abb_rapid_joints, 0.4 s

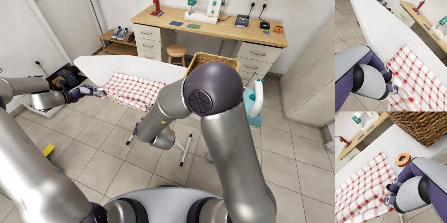R joints -49 47 124 56 -55 58, 474 87 902, 60 70 -39, 65 -71 -28, 0, tips 16 46 136, 23 55 138, 5 54 139, -12 53 134. L joints 30 36 83 61 44 -22, 587 355 905, 24 -89 -40, -87 -37 31, 0, tips 15 -46 137, 23 -56 139, 6 -53 138, -12 -52 134. Camera 44 0 1436, 61 0 -79, -1 -100 0
T_ROB_R: MoveAbsJ [-49.1,47.4,124.3,55.6,-55.3,58.3], vmax, fine, tool0;
T_ROB_R: g_MoveTo 0.0;
T_ROB_R: Set_thumb [15.6,45.8,136.5];
T_ROB_R: Set_index [22.7,55.2,138.1];
T_ROB_R: Set_middle [5.5,54.3,138.7];
T_ROB_R: Set_ring [-11.9,52.7,134.0];
T_ROB_L: MoveAbsJ [29.9,35.5,82.6,60.6,43.6,-21.7], vmax, fine, tool0;
T_ROB_L: g_MoveTo 0.0;
T_ROB_L: Set_thumb [15.3,-45.8,137.1];
T_ROB_L: Set_index [22.8,-56.4,138.5];
T_ROB_L: Set_middle [5.5,-53.4,138.3];
T_ROB_L: Set_ring [-11.9,-52.2,133.9];

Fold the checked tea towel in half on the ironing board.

T_ROB_R: MoveAbsJ [-47.9,55.1,129.1,43.8,-67.6,68.4], vmax, fine, tool0;
T_ROB_R: Set_thumb [21.8,85.8,113.9];
T_ROB_R: Set_index [20.7,28.5,124.2];
T_ROB_R: Set_middle [5.5,38.8,130.5];
T_ROB_R: Set_ring [-12.4,53.3,133.9];
T_ROB_L: MoveAbsJ [33.1,39.9,81.2,67.4,47.9,-37.7], vmax, fine, tool0;
T_ROB_L: Set_thumb [22.4,-87.7,113.4];
T_ROB_L: Set_index [20.9,-28.1,124.7];
T_ROB_L: Set_middle [5.5,-39.3,130.1];
T_ROB_L: Set_ring [-12.4,-52.9,133.9];
